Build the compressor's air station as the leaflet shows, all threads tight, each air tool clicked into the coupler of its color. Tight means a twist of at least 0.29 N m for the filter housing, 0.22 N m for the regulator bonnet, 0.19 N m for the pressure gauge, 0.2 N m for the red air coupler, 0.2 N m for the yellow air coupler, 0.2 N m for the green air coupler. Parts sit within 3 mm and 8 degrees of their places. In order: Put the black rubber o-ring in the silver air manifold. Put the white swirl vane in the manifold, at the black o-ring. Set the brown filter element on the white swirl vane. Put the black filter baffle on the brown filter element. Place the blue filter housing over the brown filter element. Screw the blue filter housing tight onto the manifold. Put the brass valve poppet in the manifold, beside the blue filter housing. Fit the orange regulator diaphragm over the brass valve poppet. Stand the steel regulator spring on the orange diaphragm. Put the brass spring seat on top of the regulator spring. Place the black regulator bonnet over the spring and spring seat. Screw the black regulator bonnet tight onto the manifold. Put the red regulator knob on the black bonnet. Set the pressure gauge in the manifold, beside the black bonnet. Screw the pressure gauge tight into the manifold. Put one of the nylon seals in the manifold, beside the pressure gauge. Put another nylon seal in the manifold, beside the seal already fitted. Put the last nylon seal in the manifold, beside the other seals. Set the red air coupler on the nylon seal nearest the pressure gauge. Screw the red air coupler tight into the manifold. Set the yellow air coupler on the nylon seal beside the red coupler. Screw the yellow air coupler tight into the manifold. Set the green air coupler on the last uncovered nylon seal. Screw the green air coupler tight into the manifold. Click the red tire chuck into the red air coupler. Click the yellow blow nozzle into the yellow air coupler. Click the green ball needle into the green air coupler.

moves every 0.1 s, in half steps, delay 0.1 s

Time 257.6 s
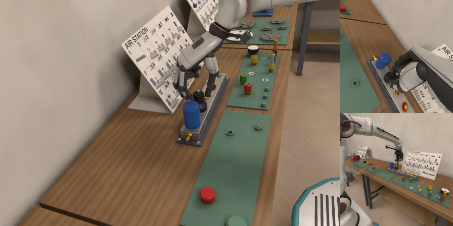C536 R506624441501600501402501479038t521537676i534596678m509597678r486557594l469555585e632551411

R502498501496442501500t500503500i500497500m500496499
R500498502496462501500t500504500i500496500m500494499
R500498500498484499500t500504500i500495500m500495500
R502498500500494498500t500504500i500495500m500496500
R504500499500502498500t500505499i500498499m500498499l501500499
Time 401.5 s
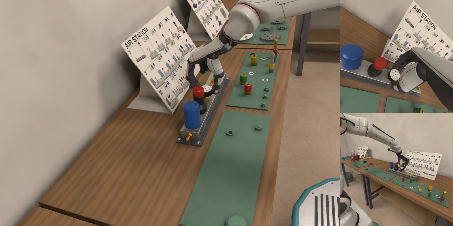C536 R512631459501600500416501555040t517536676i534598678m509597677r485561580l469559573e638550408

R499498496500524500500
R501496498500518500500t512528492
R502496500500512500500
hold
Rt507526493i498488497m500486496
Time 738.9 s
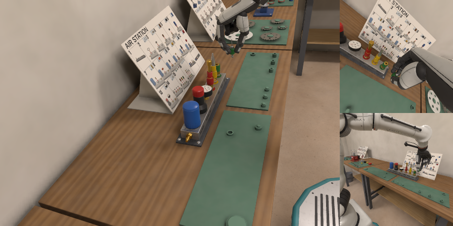C536 R541616503502600500407502536009t522551676i534580677m509583678r485560580l469560573e641550416

R433486471
R451500477
R472516488
R493524496
R501520498
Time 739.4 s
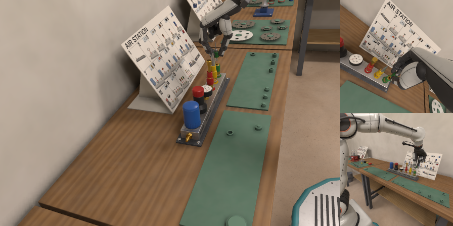C536 R527616497502600500407502536009t522551676i534580677m509583678r485560580l469560573e635552419

R502506500
hold
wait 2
Rm500492496r500501499
hold
R504498501
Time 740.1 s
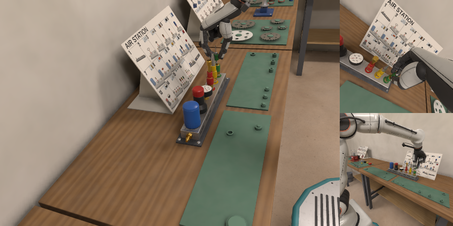C536 R527618497501600500407501536009t522550676i534580677m509582677r486560580l469560573e635552418

hold
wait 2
R501500498
R500504498
R500508498
R501510498
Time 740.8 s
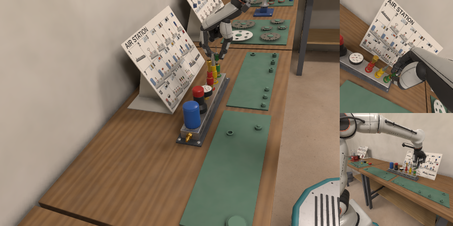C536 R527618497501600500407501536009t522550676i534580677m509582677r486561579l469560573e635552418

R501506498
hold
hold
R502500500
hold
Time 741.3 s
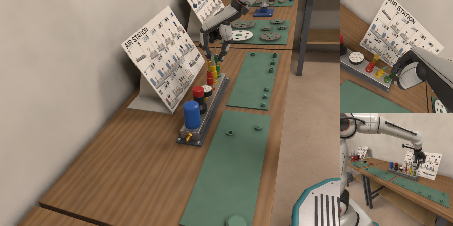C536 R527620497501600500407501536009t522550676i534580677m509582677r486561579l469560573e635552418

R502502500
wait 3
R501508498t502520493i497491497m499489495r500501500l501499500
R501514498t503524491i497489496m499487494
R501520498t503525491
R502520500
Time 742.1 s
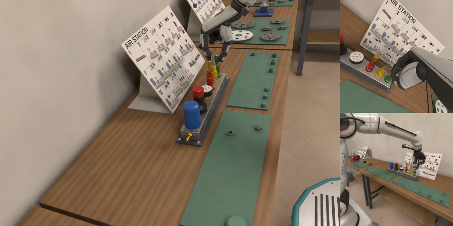C536 R527621496501600500407501536008t522551676i533580677m509582677r486561580l469559573e635552418

R502522500
R502528500
hold
hold
R501512498
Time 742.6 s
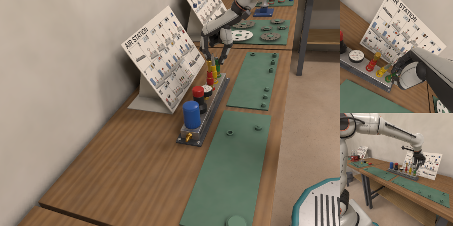C536 R527623497500600500407500536008t522551676i533579677m509582677r486561580l469559573e635552418

R502506500
R500498498
R501494498
R501492498
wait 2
Rt501512496i499494498m500494497
Rt500501500i500500501m500499500
Rt500499500i500501500m500501500
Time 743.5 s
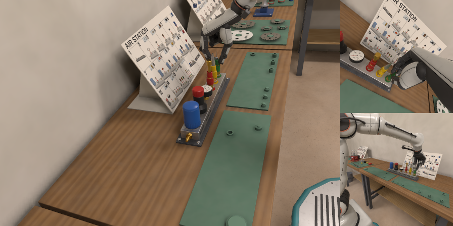C536 R527623497501600500407501536009t522551676i534580677m509582677r486561580l469559573e635552418

Rt500499500i500502500m500501500
Rt500498499i500502499m500502499
Ri500503499m500502499
Rt500494500i500507500m500506500r500497504l501498503
Ri500507501m500507501r500496505l501496505
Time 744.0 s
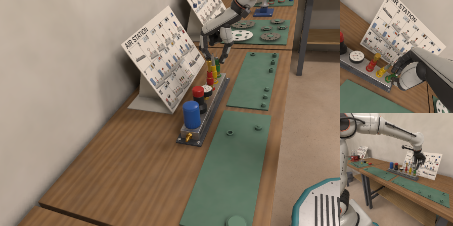C536 R527622496501600500407501536015t522548676i534583677m509586677r486561580l469559573e635552418

Ri500505501m500504501r500498508l501498507
Rr500499505l500499505
Ri500501500m500499500r500500503
Ri500501500r500500503l500500502
Rr500500503l501500502
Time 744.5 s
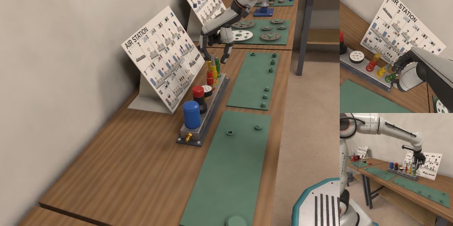C536 R527622496501600500407501536026t522543676i534590678m509591678r486557588l469556580e635552418

Rr500500503l501500502
R502494500r500500503l500500503
R500484500r500500503l500500502
R500468500
R502452500
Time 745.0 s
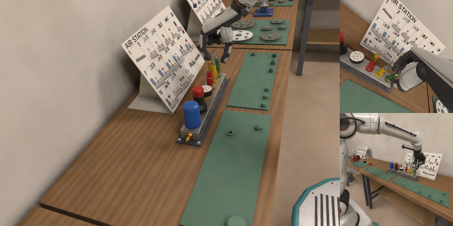C536 R527621496501600500407501536027t522543676i534590678m509591678r486557593l469556584e635552418

R502440500
R502436500
R509446494
R519460483
R532474472
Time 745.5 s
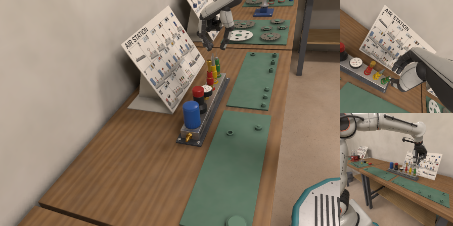C536 R527607496501600500407501536027t522543676i534590678m509591678r486557594l470556584e635551418

R548486460
R555490456t500493501i500506500m500506500
R557490453t500488501i500512500m500512500
R546492460t500484500i500516500m500516500
R534496471498500499500t500483500i500517500m500517500
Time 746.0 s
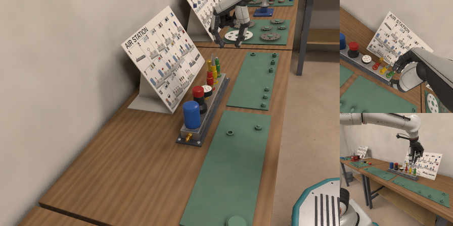C536 R539603486500600500407500536039t522536677i534596678m509597678r486557594l470556584e647549407

R521498485t500482500i500517500m500517500
Rt500482500i500517500m500517500
Rt500485500i500514500m500514500
hold
hold
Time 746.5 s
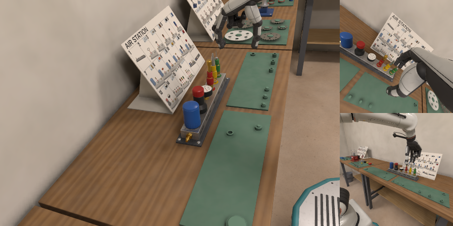C536 R544602482501600500407501536094t522509677i534624678m509624678r486557594l470556584e651548403

hold
hold
R500498500
hold
hold
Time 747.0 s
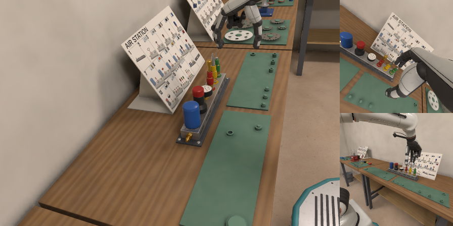C536 R544602482501600499407501536101t522505677i534627678m509627678r486557594l470556584e651548403

hold
hold
R502498500
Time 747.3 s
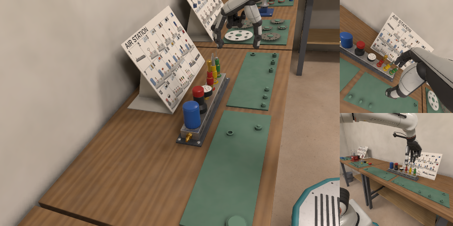C536 R544602482501600499407501536101t522505677i534627678m509627678r486557594l470556584e651548403

done
